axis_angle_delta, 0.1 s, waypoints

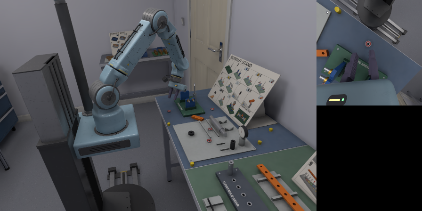R 407 186 87, -42 -27 -86, -69 71 12, 27. Base. Camera 165 -891 611, 13 88 -46, 98 -19 -8

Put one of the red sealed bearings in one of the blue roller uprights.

position: -1.8 0.6 -4.4; rotation: -1.00 -0.07 0.02 8.3
base: 0.0 0.0 0.0
